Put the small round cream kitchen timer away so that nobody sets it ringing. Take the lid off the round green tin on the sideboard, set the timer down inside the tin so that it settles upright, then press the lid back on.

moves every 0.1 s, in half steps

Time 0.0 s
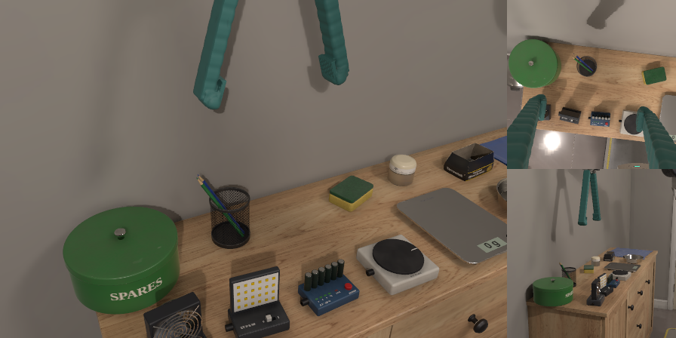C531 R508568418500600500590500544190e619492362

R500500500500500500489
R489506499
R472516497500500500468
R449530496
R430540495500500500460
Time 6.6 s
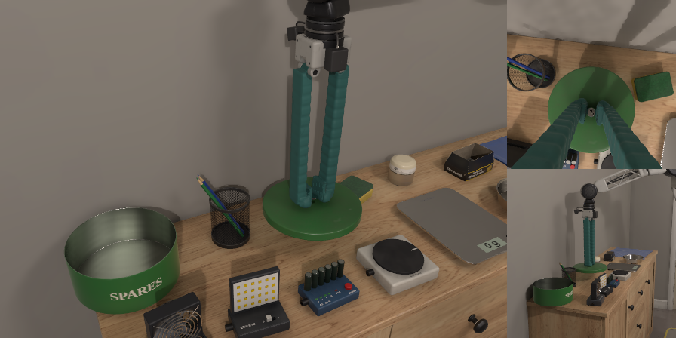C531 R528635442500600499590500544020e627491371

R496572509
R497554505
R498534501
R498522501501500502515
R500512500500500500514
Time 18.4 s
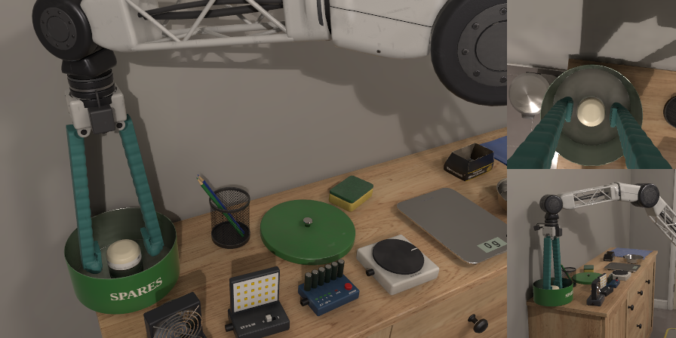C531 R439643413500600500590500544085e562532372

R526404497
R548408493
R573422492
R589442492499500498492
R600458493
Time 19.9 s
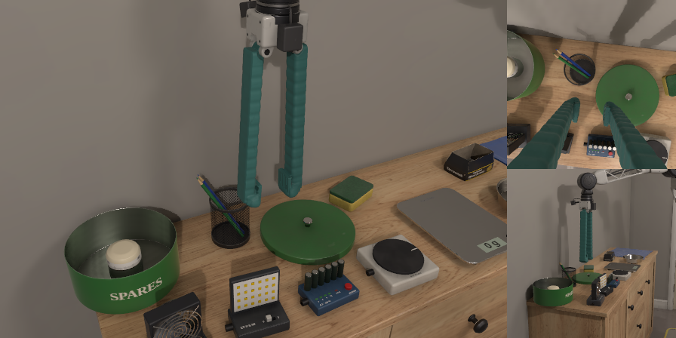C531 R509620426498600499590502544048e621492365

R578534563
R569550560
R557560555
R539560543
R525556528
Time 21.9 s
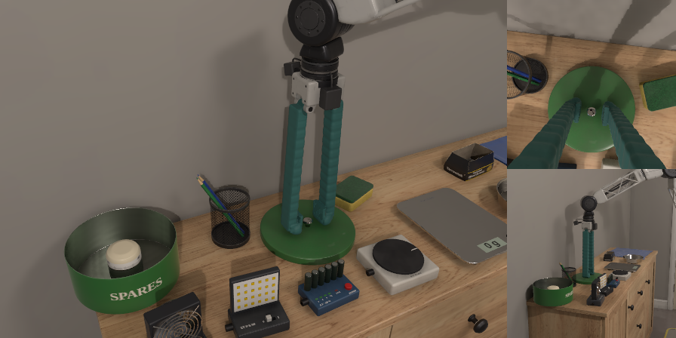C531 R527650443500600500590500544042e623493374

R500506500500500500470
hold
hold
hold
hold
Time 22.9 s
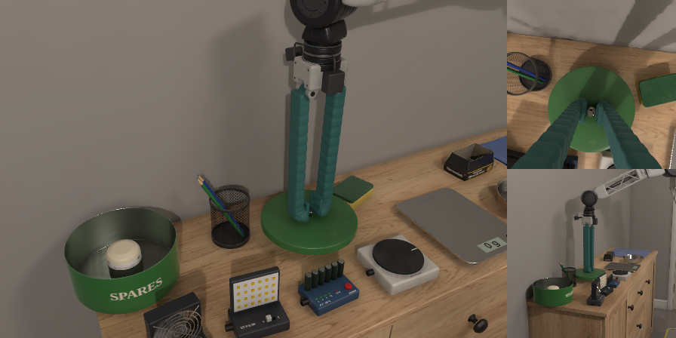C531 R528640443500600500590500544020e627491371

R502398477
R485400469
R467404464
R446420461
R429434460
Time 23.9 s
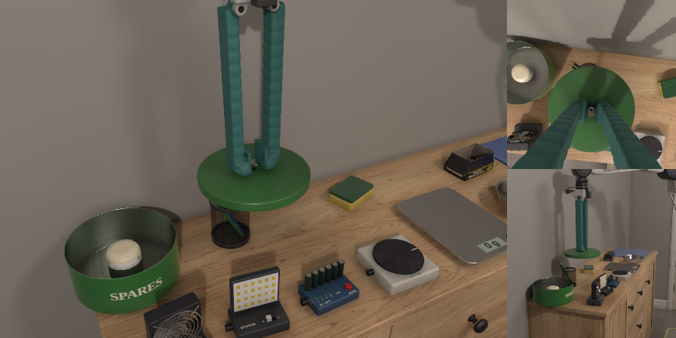C531 R496603424501600501590499544020e611497366

R395490467
R394494469
R394496469
R393504472
R393512474
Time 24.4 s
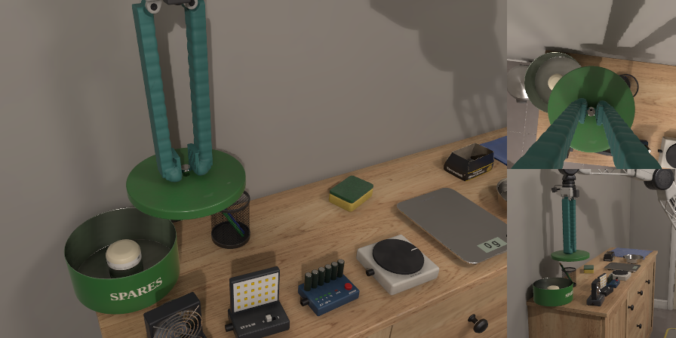C531 R468601416501600501590499544020e586511369

R397526479
R402540484
R413560493
R429572499
R451570503
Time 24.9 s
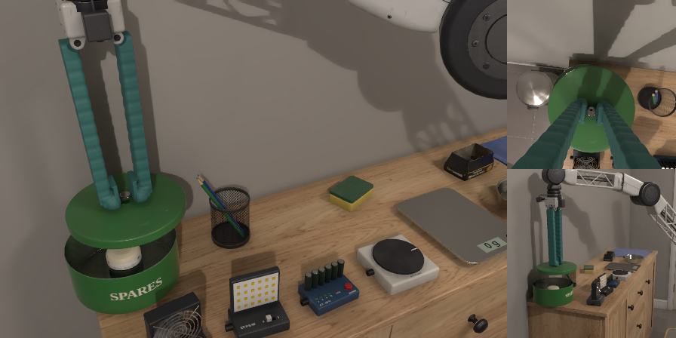C531 R443613412501600500590499544020e562531371

R470562504
R487546504
R497532503
R501514502
R502504499
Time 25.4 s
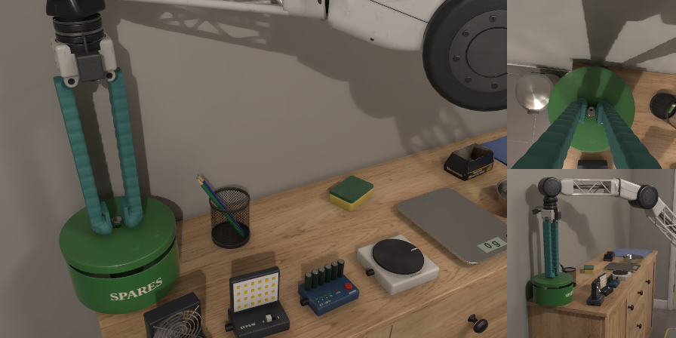C531 R439625413500600500590500544020e560533372

hold
hold
hold
R500502500
R500508500
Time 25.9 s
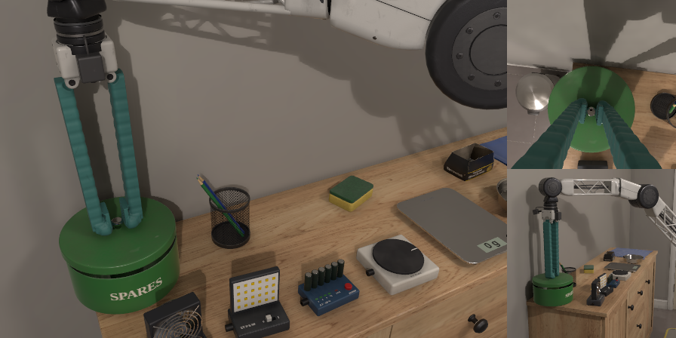C531 R439626413500600500590500544020e561533372

R502510501
R502510501
R502508499
R500508500
R500508500
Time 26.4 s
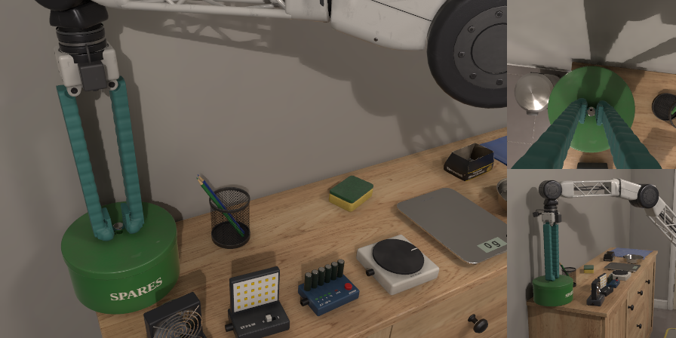C531 R439629413500600500590500544020e561532372

R500510500
R500510500
R501510502
R501508502
R500508500
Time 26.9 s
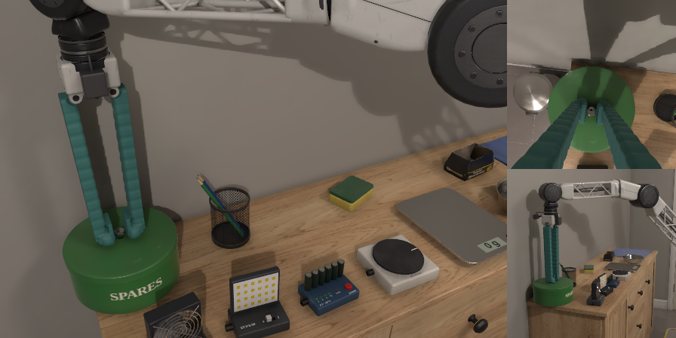C531 R439631413500600500590500544020e561532372

R500510500
R500514500
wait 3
R499510502500500500514
R499506502
R499504502
hold
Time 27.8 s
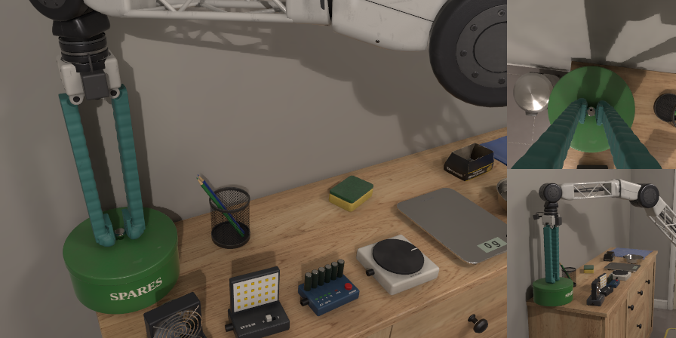C531 R439632413500600500590500544020e561532372

hold
hold
R502504499
hold
hold
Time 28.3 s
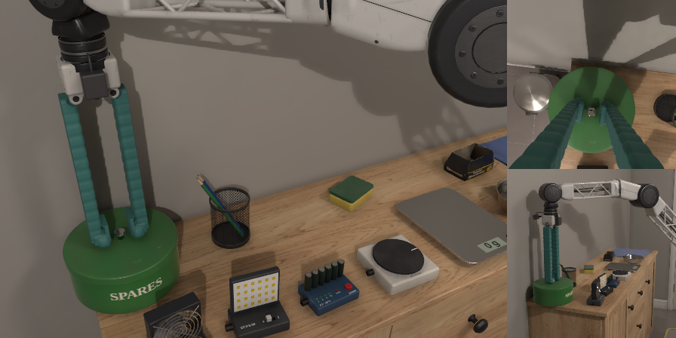C531 R439632413500600500590500544034e561532372

R500484500500500500512
R502462499500500500536
R506434498
R510418497500500500540
R515414496499500498540
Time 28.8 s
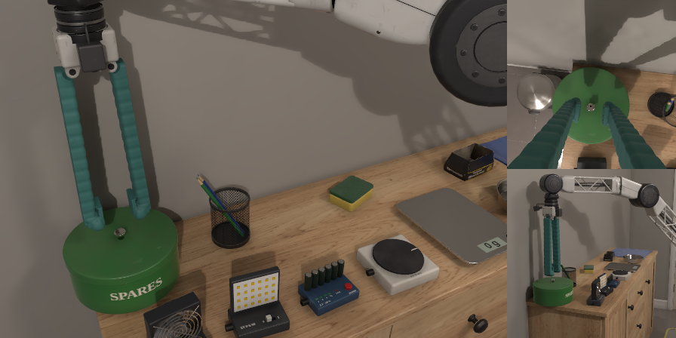C531 R440619413499600500590500544051e562532372

R521418494499500498539
R525430491
R525442491
R517458495
R512470497
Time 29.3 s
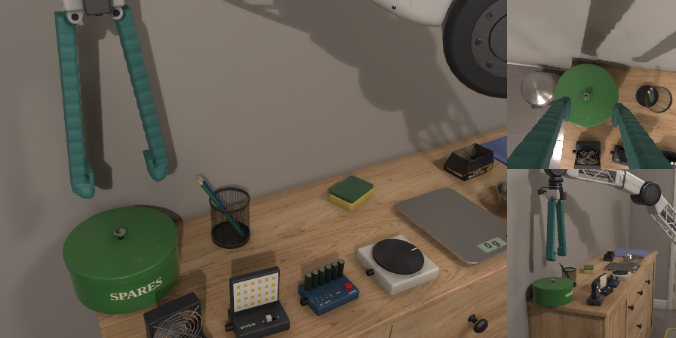C531 R446602411499600501590500544090e564529371

R508486498
hold
hold
R500500500
hold
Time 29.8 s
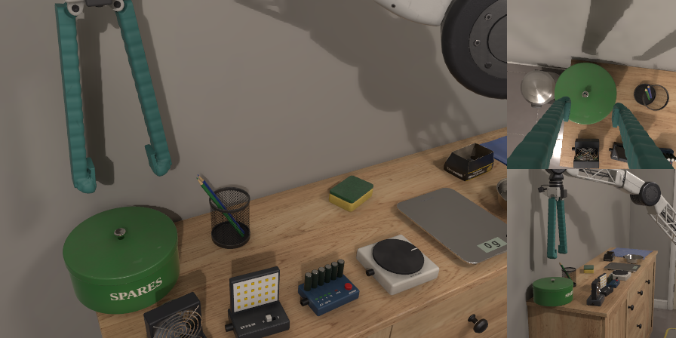C531 R446600411500600500590500544090e564530371

hold
hold
hold
hold
hold
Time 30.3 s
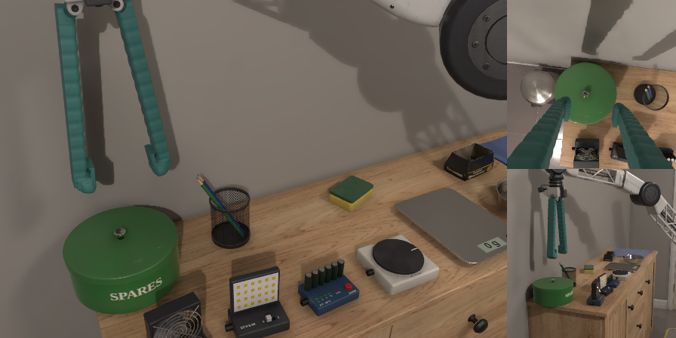C531 R446600411500600500590500544090e563530371

hold
hold
hold
hold
hold
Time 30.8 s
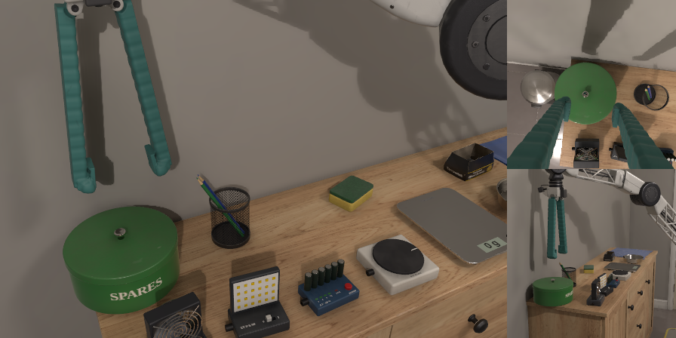C531 R446600411500600500590500544090e563530371

done
